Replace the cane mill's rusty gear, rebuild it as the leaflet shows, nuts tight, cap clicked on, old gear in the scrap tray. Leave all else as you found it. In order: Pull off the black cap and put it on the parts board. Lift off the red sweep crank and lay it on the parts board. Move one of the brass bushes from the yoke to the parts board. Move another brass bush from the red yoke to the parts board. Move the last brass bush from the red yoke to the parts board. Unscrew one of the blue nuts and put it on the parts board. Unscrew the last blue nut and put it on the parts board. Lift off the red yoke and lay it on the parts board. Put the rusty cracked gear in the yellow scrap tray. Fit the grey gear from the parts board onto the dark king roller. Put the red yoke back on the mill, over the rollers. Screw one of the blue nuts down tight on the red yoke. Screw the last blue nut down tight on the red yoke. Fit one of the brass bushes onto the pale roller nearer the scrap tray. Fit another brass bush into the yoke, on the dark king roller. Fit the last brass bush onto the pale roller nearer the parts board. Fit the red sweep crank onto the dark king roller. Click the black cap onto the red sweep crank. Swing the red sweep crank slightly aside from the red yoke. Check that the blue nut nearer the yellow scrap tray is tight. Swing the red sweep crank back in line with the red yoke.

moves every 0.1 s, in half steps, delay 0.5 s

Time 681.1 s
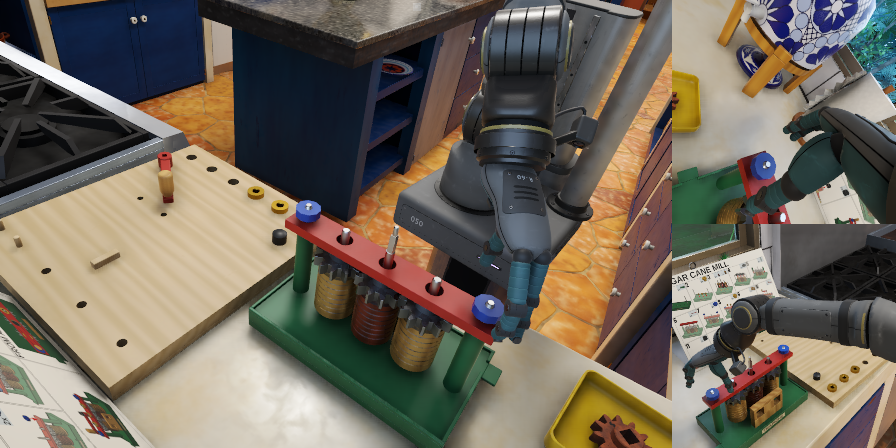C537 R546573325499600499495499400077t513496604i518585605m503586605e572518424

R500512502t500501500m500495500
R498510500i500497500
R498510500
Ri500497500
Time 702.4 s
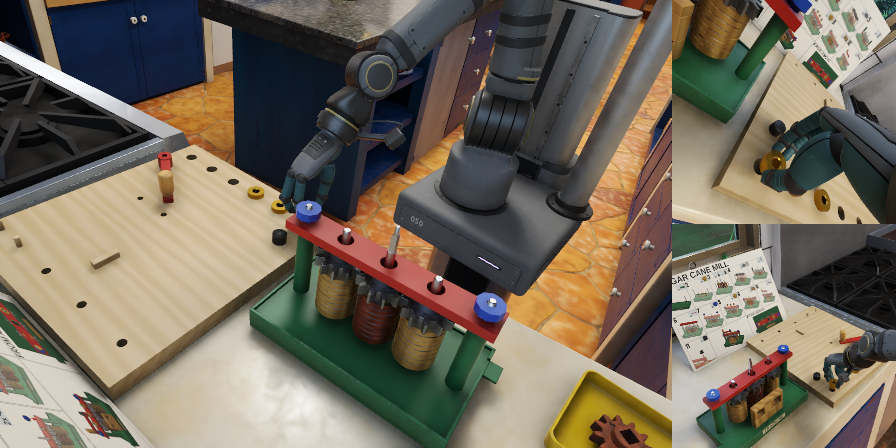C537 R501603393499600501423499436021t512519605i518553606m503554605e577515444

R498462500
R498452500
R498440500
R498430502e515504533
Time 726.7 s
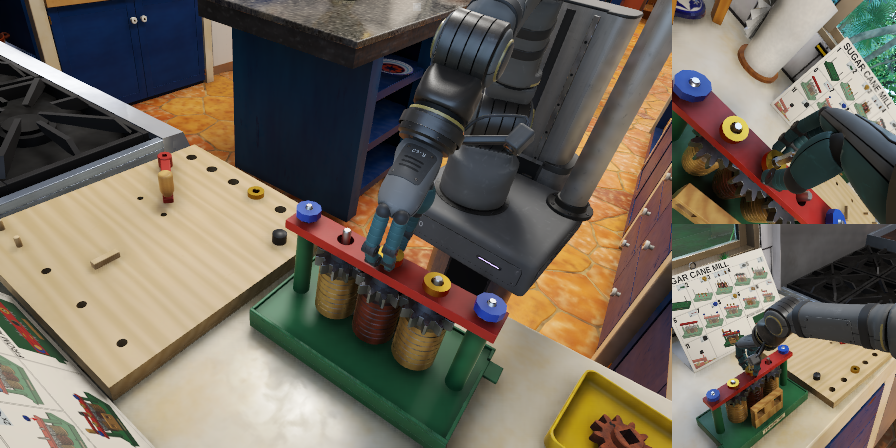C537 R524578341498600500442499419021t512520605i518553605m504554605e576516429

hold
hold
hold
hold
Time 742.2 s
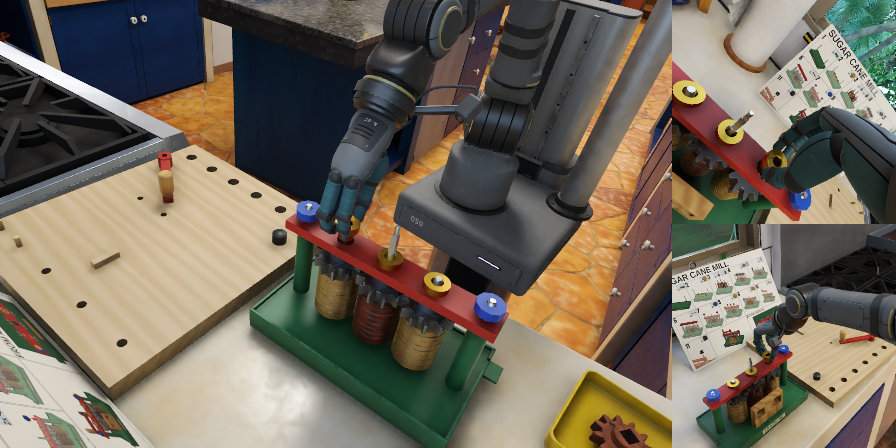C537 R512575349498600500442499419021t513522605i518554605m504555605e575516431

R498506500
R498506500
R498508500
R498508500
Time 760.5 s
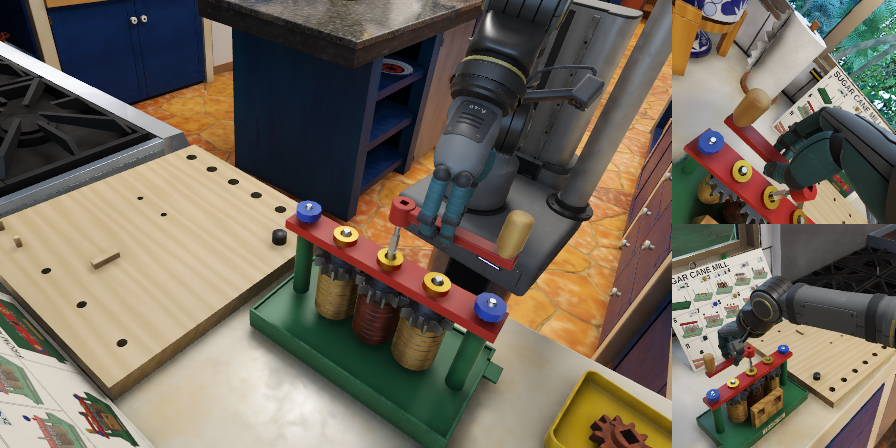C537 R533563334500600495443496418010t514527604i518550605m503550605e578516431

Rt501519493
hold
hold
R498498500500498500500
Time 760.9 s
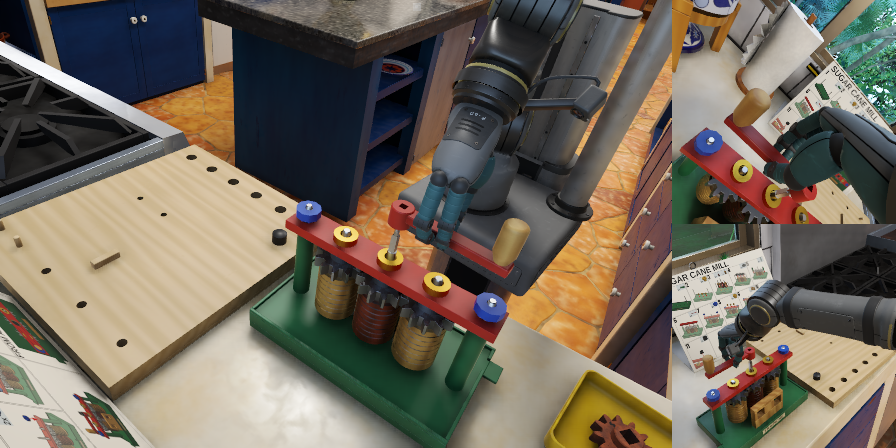C537 R533565334499600496439496421010t514527604i518550605m503550605e578516430

R496498499500496500500
R496498499500496500500
hold
hold
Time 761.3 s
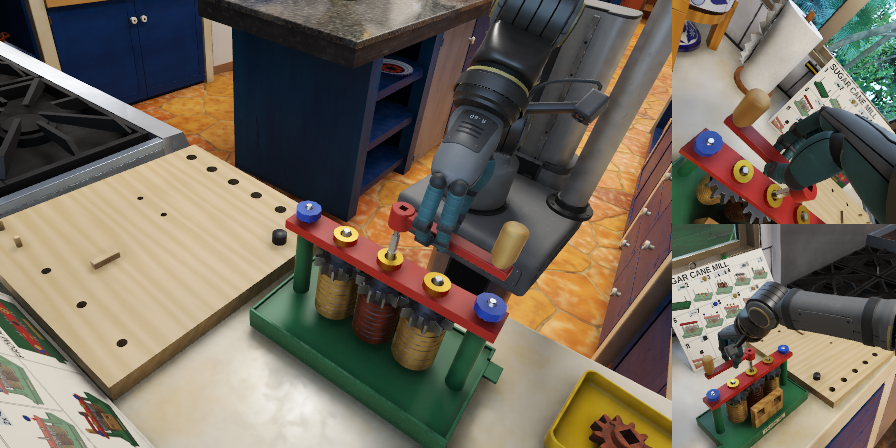C537 R533565334499600495438496422010t514527604i518550605m503550605e578516430

hold
R500502500
R500504500
R500506500
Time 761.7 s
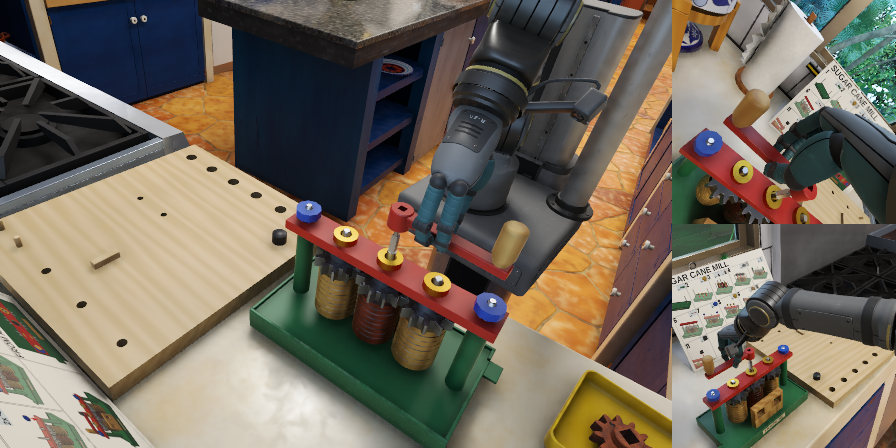C537 R533565334499600495439496421010t514527604i518549605m503550605e577516430

hold
R498506502
R498506502
R498506502
R498506502
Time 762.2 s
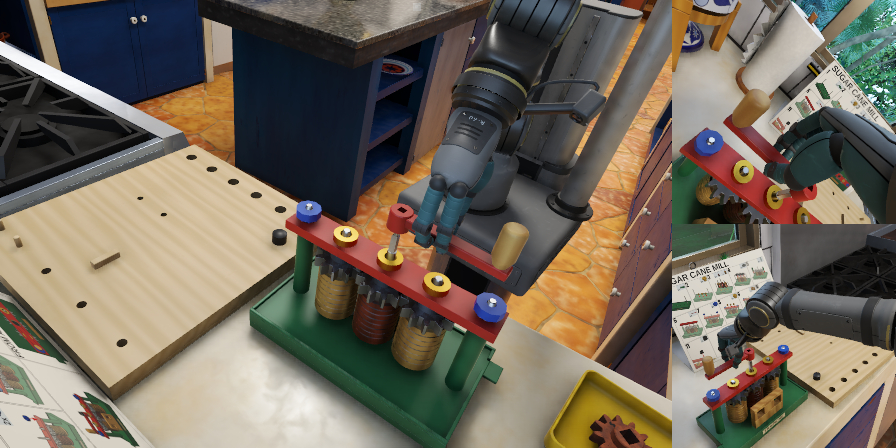C537 R533566334499600495440496420010t514527604i518549605m503550605e577516430

R498506500m500492496
R498506500
R498506500
R500506502
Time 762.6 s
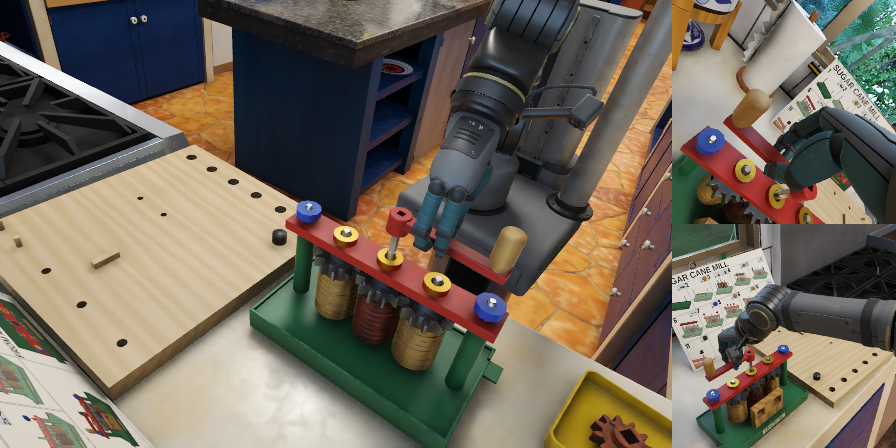C537 R533567334499600495440496420010t514527604i518549605m503550605e577516430

R498506500
R498506500
R498506500
R498506502
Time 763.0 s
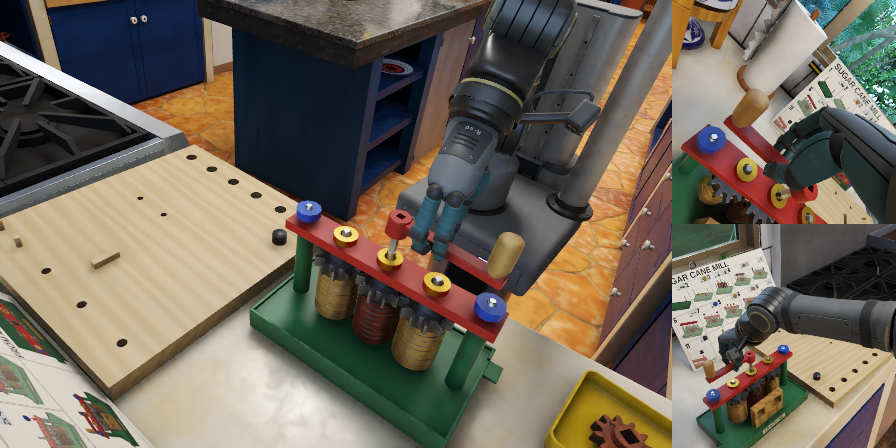C537 R533568334499600496440496420010t514527604i518549605m503549605e577516430

R500506502
R498506500
R498506500
R498506500
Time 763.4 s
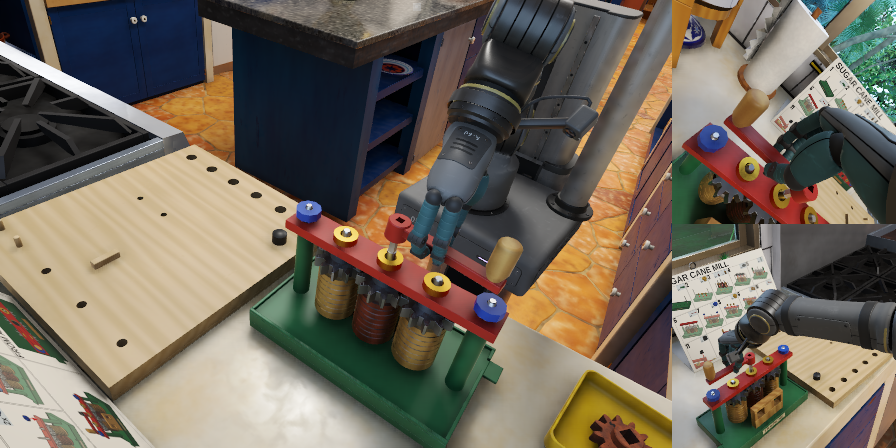C537 R533569334499600495440496420010t514527604i518549605m503549605e577516430

R498506502
R498506502
R498506500
R498506500
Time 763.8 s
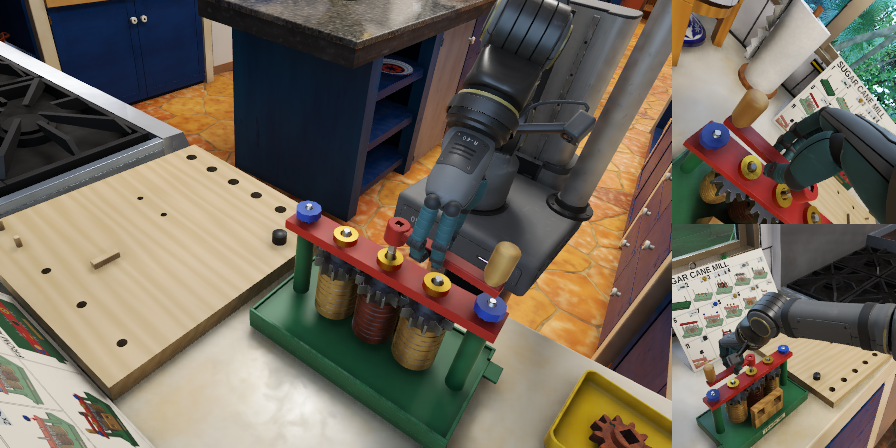C537 R533570334499600496440496420010t514527604i518549605m503549605e577516430

R500506500
R500506502t500520492m501493497
R500506502
R498506502
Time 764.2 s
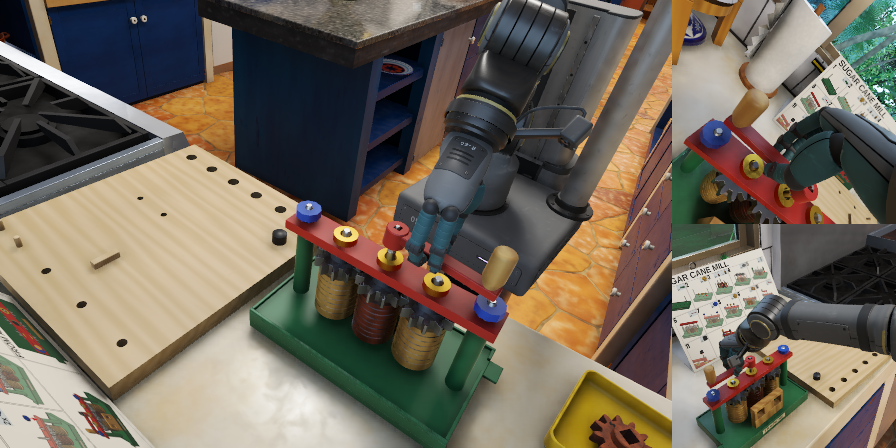C537 R533572334499600495440496420010t514527604i518549605m503549605e577516430

R498498500
hold
hold
hold
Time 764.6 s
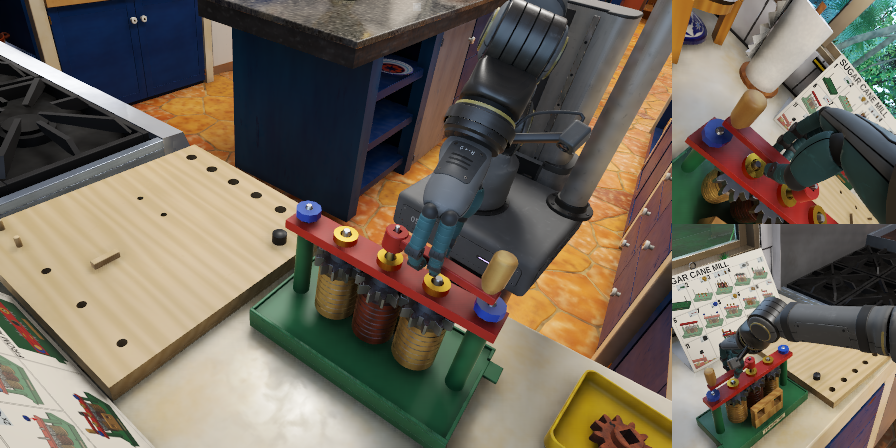C537 R533573334499600495440496420010t513526604i518549605m503549605e577516429

hold
hold
hold
R496500501498500498500
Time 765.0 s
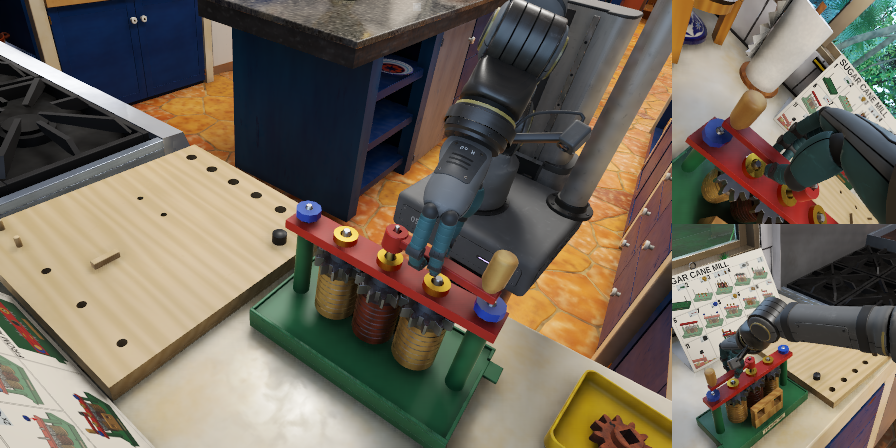C537 R533573334499600495440496420010t513526604i518549605m503549605e577516429

R496500501497500495500
R496500501495500493500
R498498502495500493500
R498498502495500493500
R496500501
R496500501497500495500
R498502502
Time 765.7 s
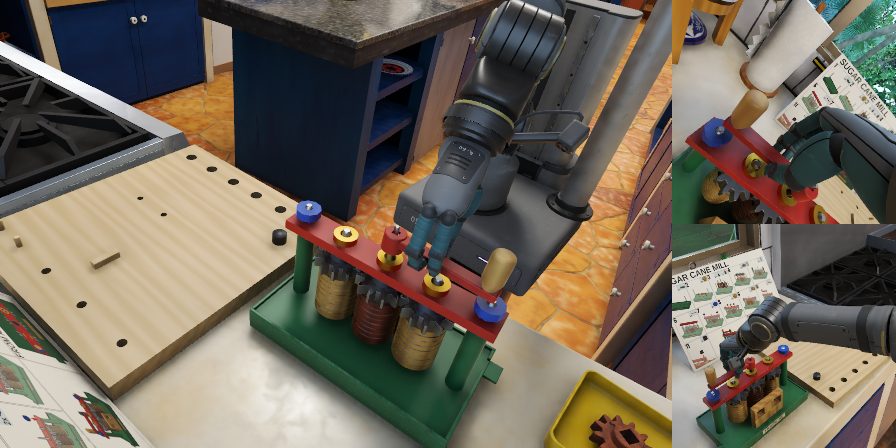C537 R533573334500600495440496420010t513526604i518549605m503550605e577516430

R498502500497500495500
hold
R498502500
R498502502t502520493i498486494
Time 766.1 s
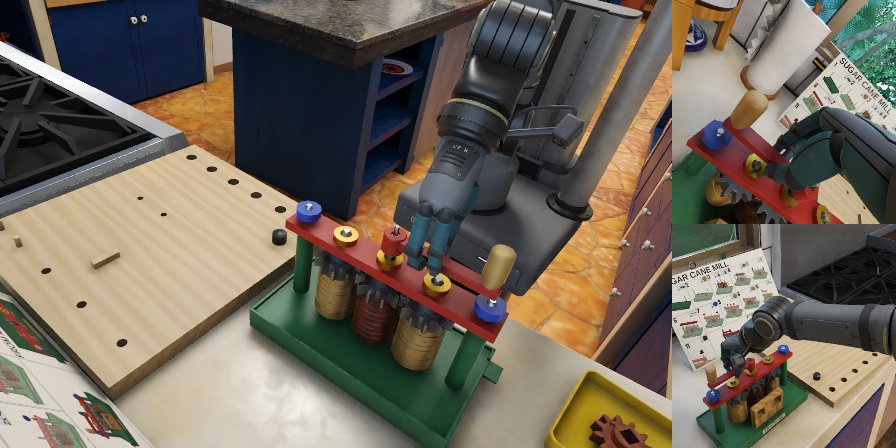C537 R533573334504600492439496421010t513526604i518549605m503550605e577516430

hold
hold
hold
hold
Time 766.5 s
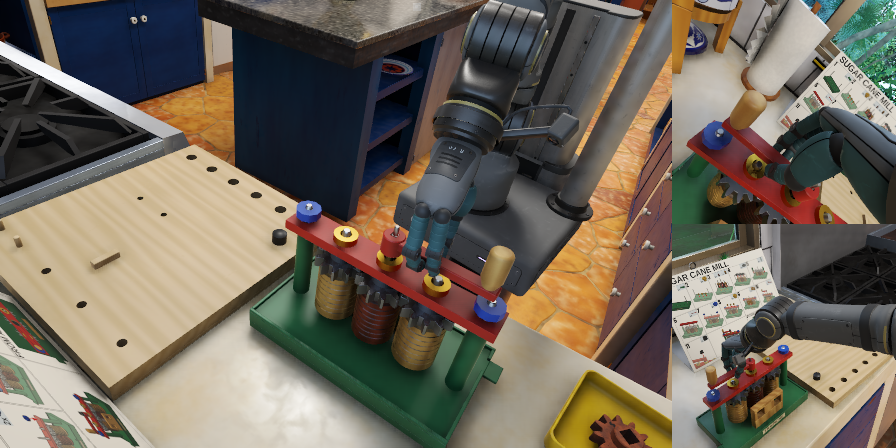C537 R532573334506599490439496421010t513526604i518549605m503550605e577516430

hold
Rt501510497i501493498m500496499
Rt500500499i500499500m500499500
Rt500499500i500501500m500501500
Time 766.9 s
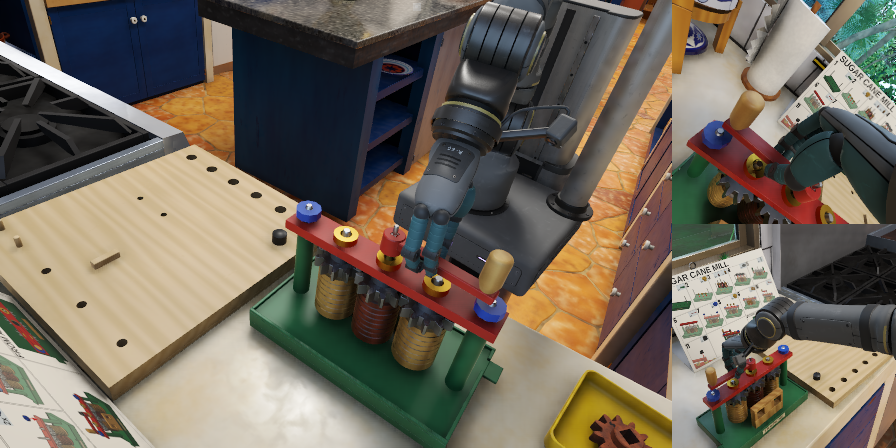C537 R532573334506599490439496421010t513526604i516549605m503549605e577516430

Rt500499500i499502500m500502500
Rt500499500i499502500m500503500
Rt500498500i500503500m500503500
Rt500492500i500509500m500509500
Rt500491500i501511500m500511500
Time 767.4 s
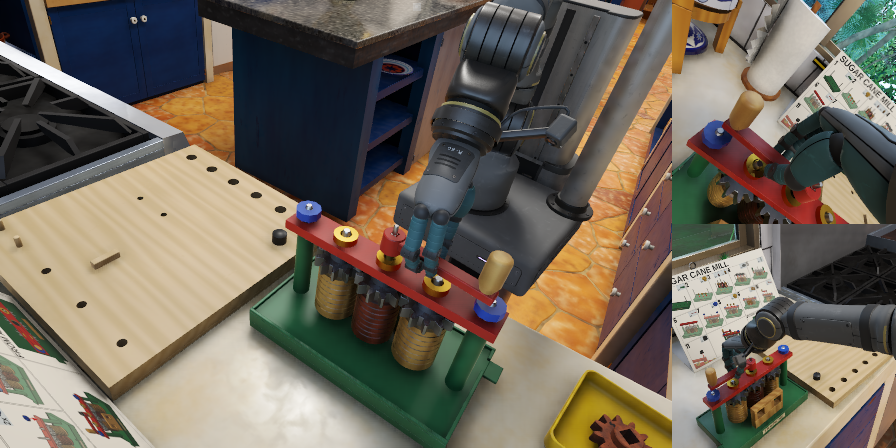C537 R532573334506599490439496421012t513525604i517550606m503550605e577516430

R500500500t500493500i501509500
Rt500497500
Ri501502500
hold
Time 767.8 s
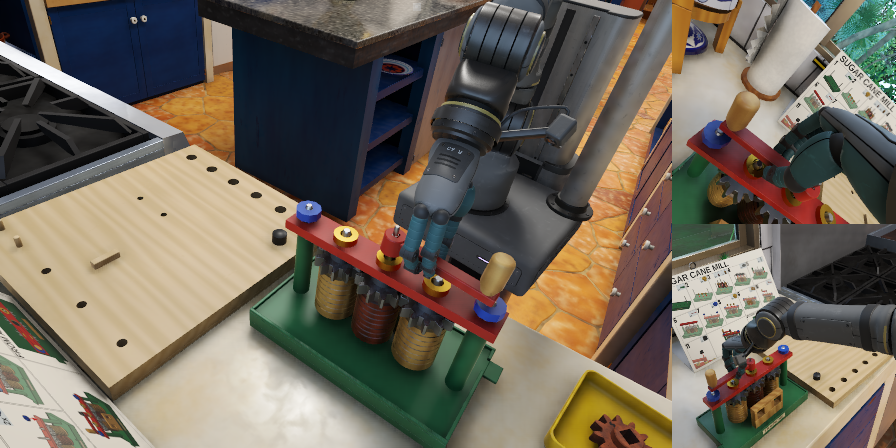C537 R532573334506599490439496421017t513523604i516552606m503553605e577516430

hold
hold
R498494500t500499500i500501500m501501500
R498486502
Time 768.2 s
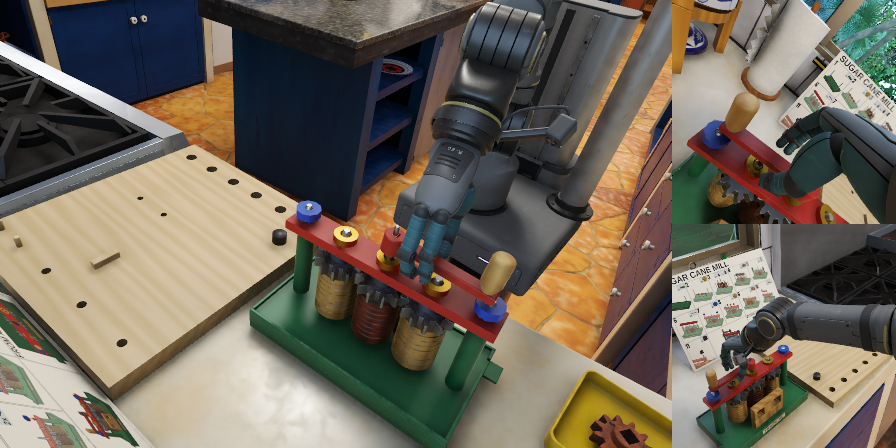C537 R533573334506599490439496421036t513515604i517563606m503563605e577516430

R498472502m500501500
R496458501
R493442505
R488432512
R471438534
R449454557502502500500
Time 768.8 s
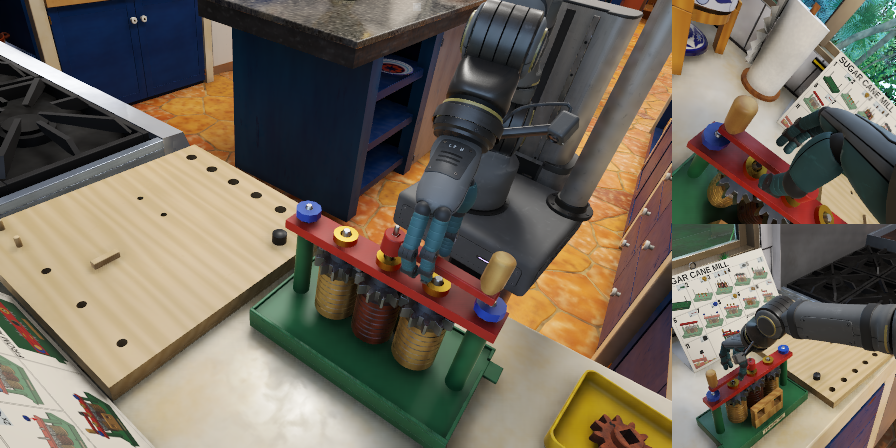C537 R533572334506599490439496421037t512514604i517564606m504564605e577516430

R432480575504502503500
R423496584506504503500
R423506586506504503500
R423508588506504503500
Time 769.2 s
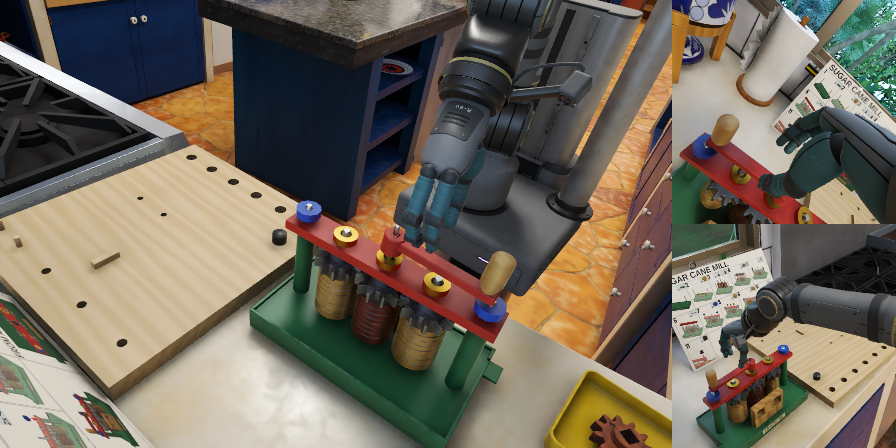C537 R531562335506599490439496421038t512514604i517564606m503565605e577515432

R425510588506504503500
R425508588506504503500
R424510590506504503500
R422514590506504503500
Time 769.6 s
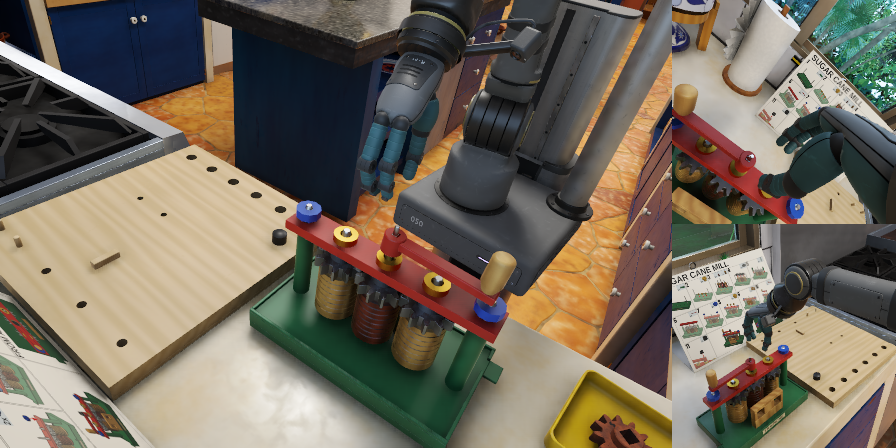C537 R520558348504600492438496422038t512514604i517564606m503565605e578515436

R427530584506504503500
R435550573506504503500
R452578554506504503500
R469600536505506505500
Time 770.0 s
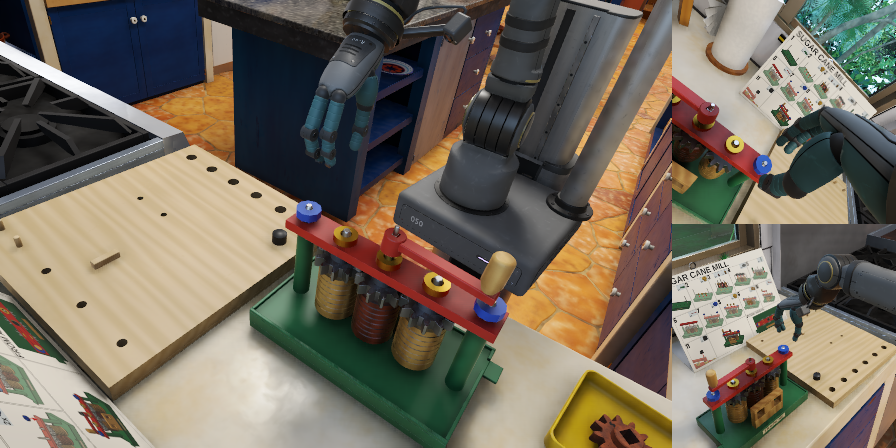C537 R507560364503600495436498423038t512514604i517564606m503565605e578515439

R486610516505504505500
R493612507504504503500
R498604502
R498592502502502500500
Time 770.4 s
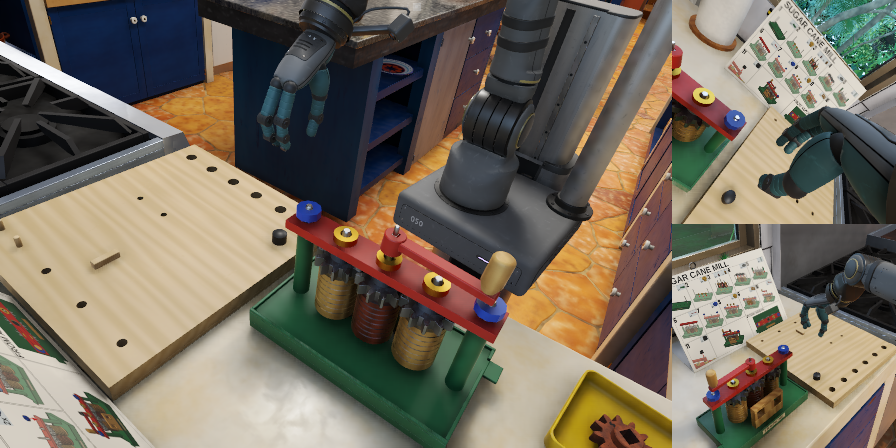C537 R494566378501600498435499424038t512514604i517564606m503565605e576515439

R498574500
R498558500
R500542500
R498526500
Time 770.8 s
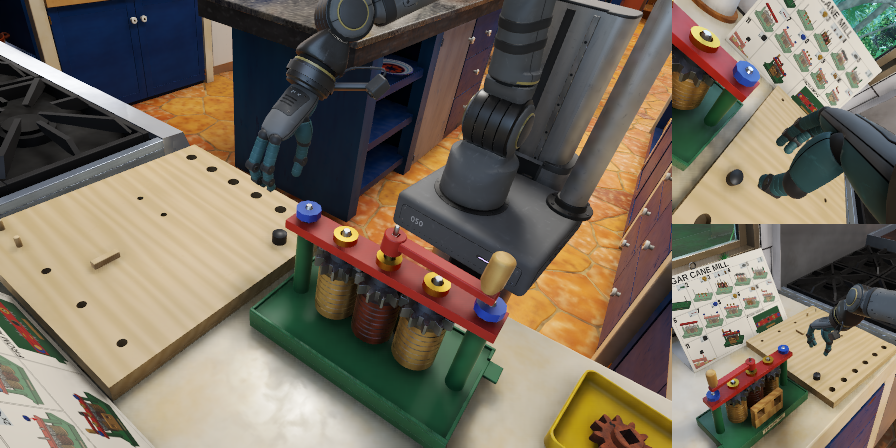C537 R492585381499600500433500426038t512514604i517564606m503565605e574515436

R500514500
hold
hold
hold
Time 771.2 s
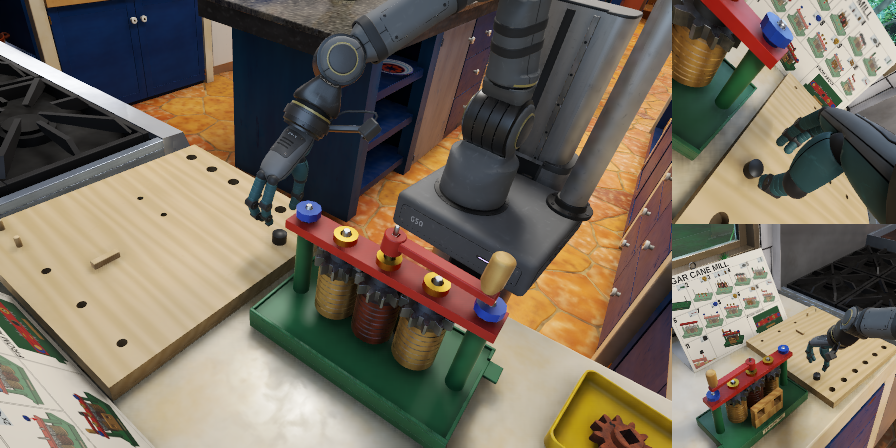C537 R491598382499600501432500426038t512514604i517564606m503565605e570516432

hold
hold
hold
R498500498
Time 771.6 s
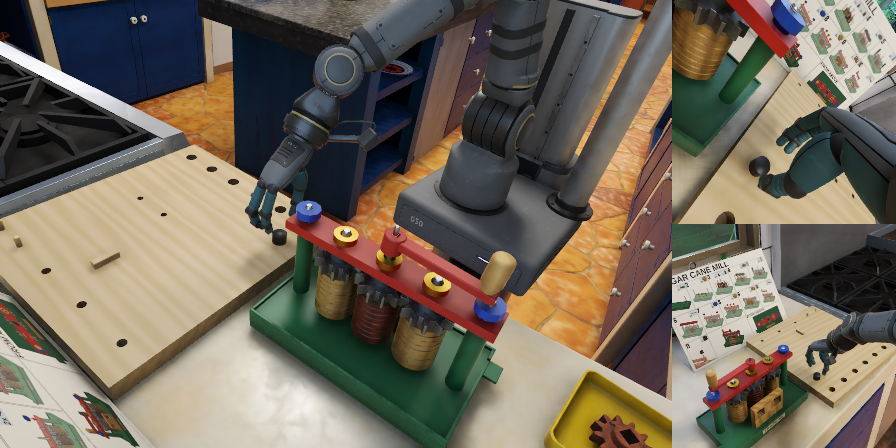C537 R491601382499600501432500426038t512514604i517564606m503565605e569517431

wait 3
R500498500
hold
R500500500t500503500i500498500m500499500
R500504500t501510499i500493499m500497499
R500510500t500504500i500497500m500498500
R500516500t500499500i501500500
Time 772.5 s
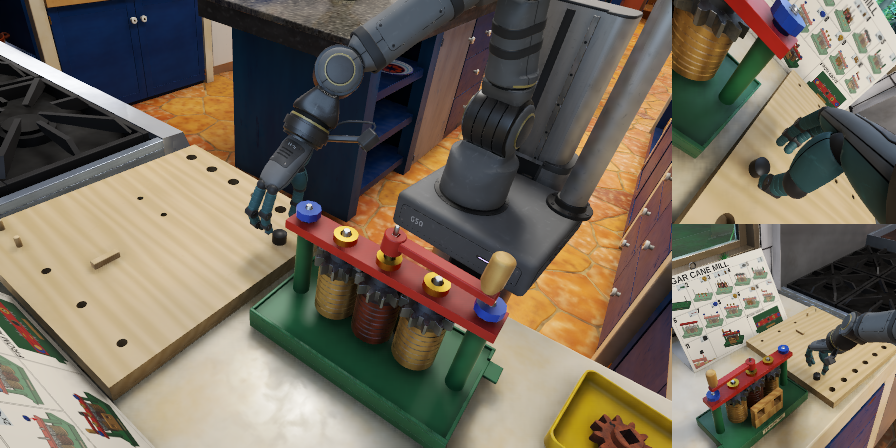C537 R491601381499600501432500426038t512514604i517564606m503565605e569517431

R500520500i500503500
R500522500i500502500
R500522500
R500522500
R498520500
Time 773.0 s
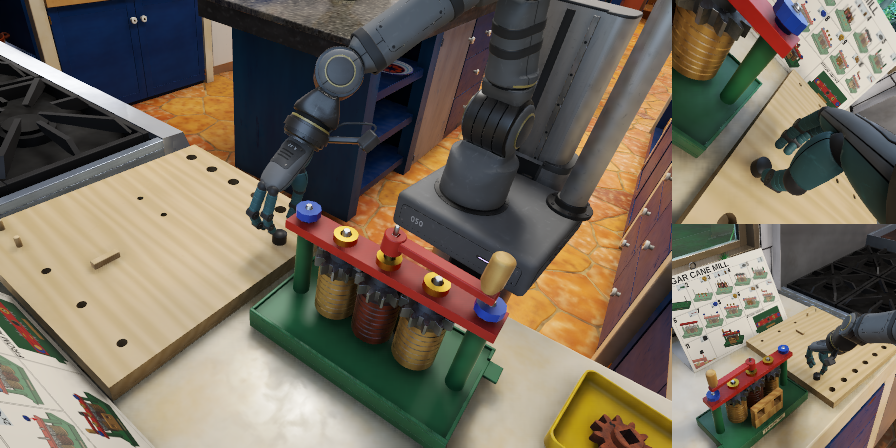C537 R492602381499600501432500426029t513520604i517560605m503563605e569517431

R498516500
R498510500
hold
hold
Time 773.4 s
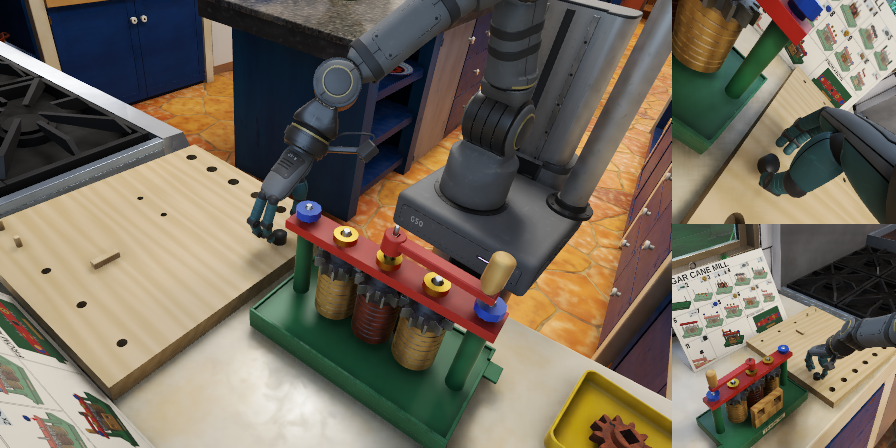C537 R492606381499600501432500426034t513516604i518563605m503563605e567517430

hold
Rt500505500i500495500m500495500
R498502500
Ri500495500m500495500
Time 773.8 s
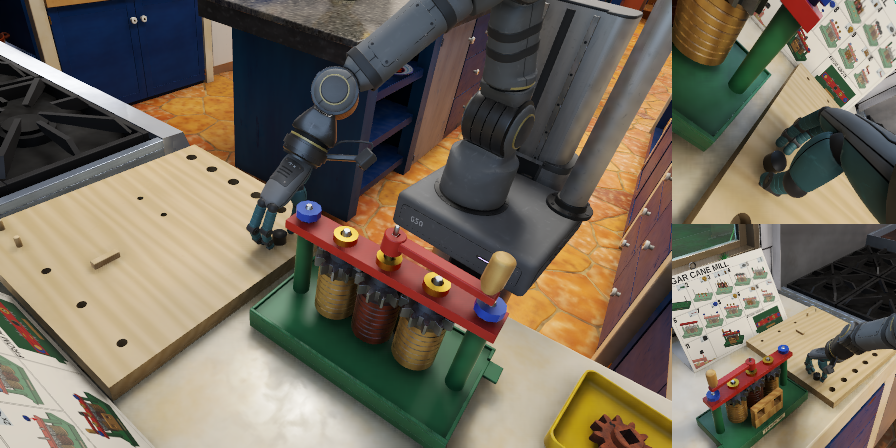C537 R492608381499600501432500426034t513516604i518563605m503563605e566518429

Rt500504500i500495500m500495500
Rt500503500i500495500m500495500
Rt500504500i500495500m500495500
Rt500504500i500494500m500495500
Rt500499500i500499500m500495500
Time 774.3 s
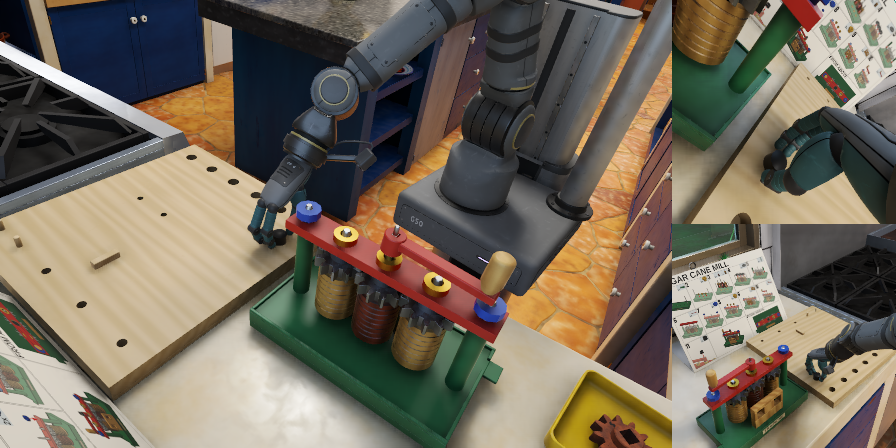C537 R492608381499600501432500426026t513520604i518559605m503559605e566518429

Rt500501500i500498500m500499500
Rt501508498i500495498m500499499
Rt501514496i500491497m500498498
Ri500492497
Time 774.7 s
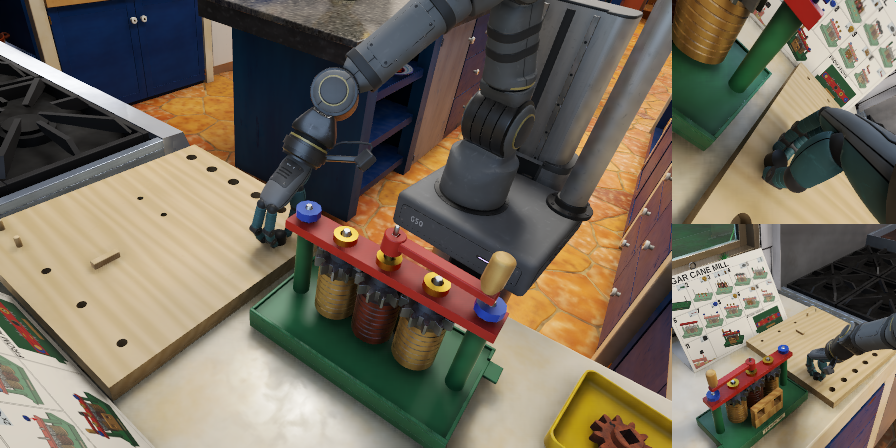C537 R492609381499600501432500426018t513523604i518554606m503553605e566518428

Rm501496499
Ri499492497m501495498
hold
Rt501512497i499491497
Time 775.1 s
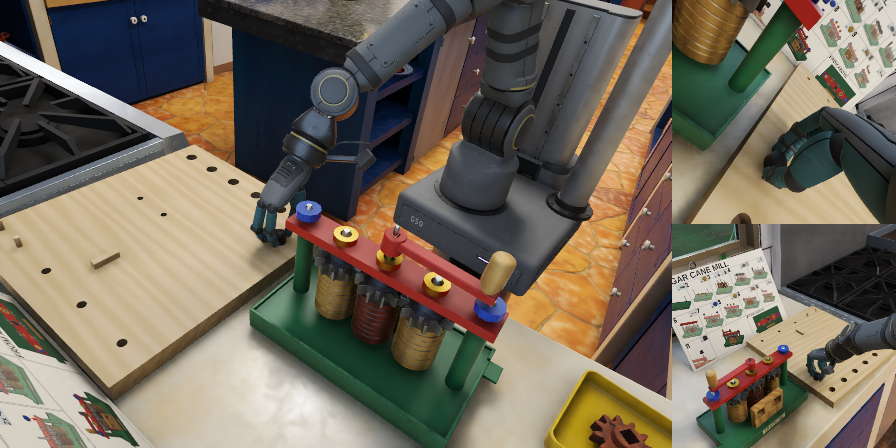C537 R492609381499600501432500426016t513523604i518552606m503552605e566518428

R498494500
R498488500t501513496
R498478500t501514496
R500468498
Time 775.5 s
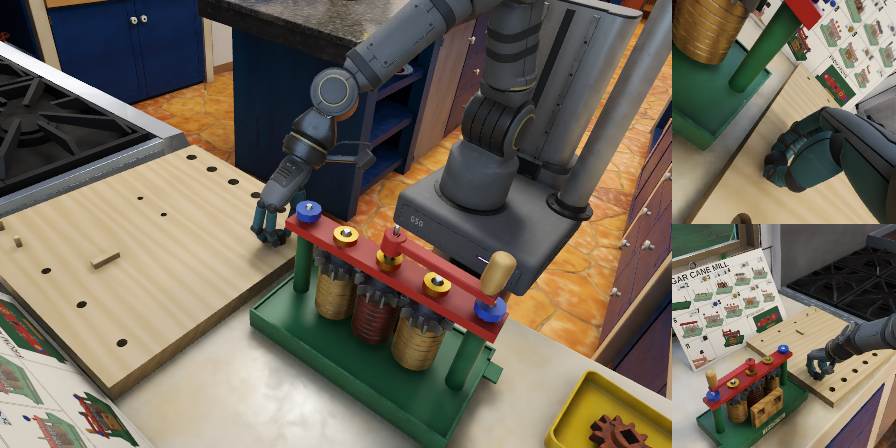C537 R492609381499600501432500426014t513525604i518551605m504551605e566518428

R500454500i499491497
R500444500t502515496m500495498
R498428500i499490497
R498418498
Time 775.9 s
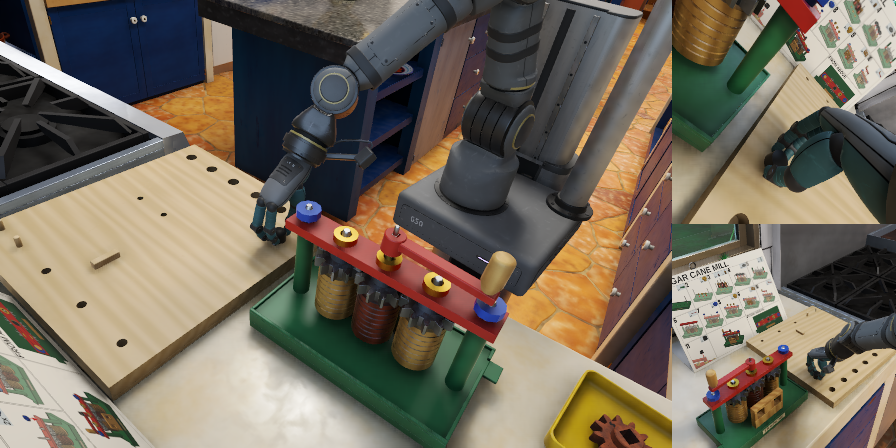C537 R491607381499600501432500426014t513524604i518551605m504551605e566518429

R500408500500498500500t501515495
R500404500i499489496
R500402498500496500500t501516495m500494498
R501404494500496500500
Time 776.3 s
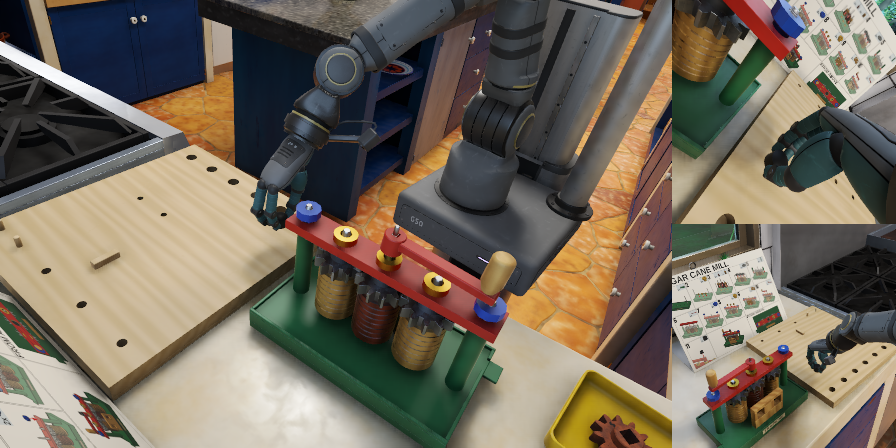C537 R492599381499600501432500426014t513525604i518551605m503551605e569517431

R508408485500494500500
R518412476
R532422460500496500500
R544436448500496498500
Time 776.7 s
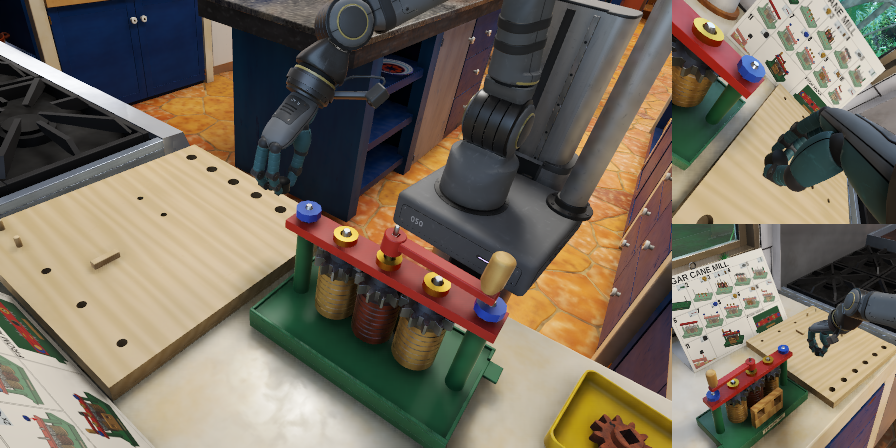C537 R492583381498600501433500426014t513525604i518551605m503551605e573515435

R552456435500494498500
R555474429
R557488425500494500500
R559496426
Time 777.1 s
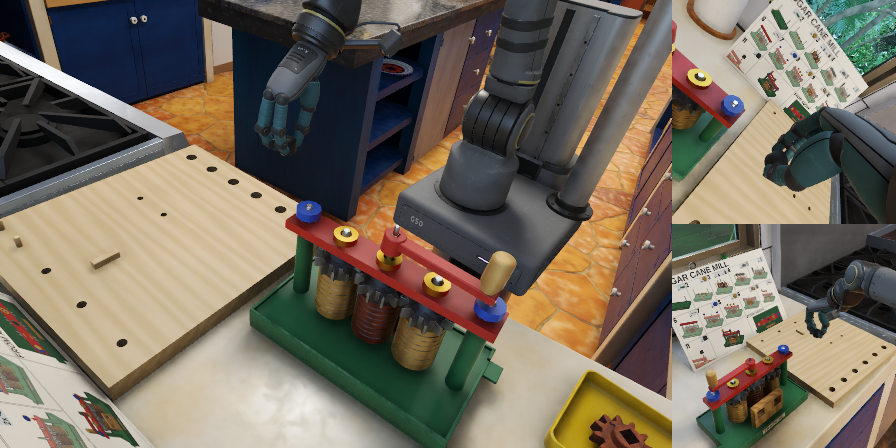C537 R494567378498600501435500424013t513525604i518551605m503551605e576515438

R559500426500494500500
R560500424
R557502425498496500500
R557502429
